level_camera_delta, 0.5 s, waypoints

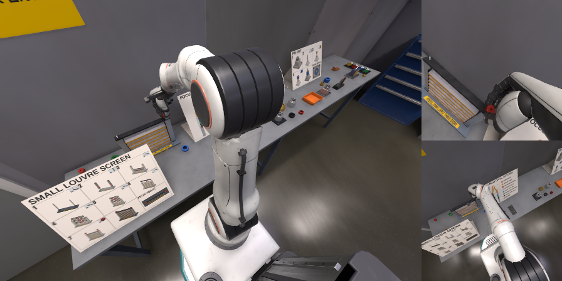R -241 545 599, 0 100 -1, -67 0 75, 17, tips 22 48 176, 34 84 178, 9 90 177, -15 61 79, -31 60 72. Base. Head -34 52. Camera 778, 0 79 62, 100 0 0

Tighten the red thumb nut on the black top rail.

R499500501500541499485t500514495i498490496m500494498r500500500l501500501 B500500500
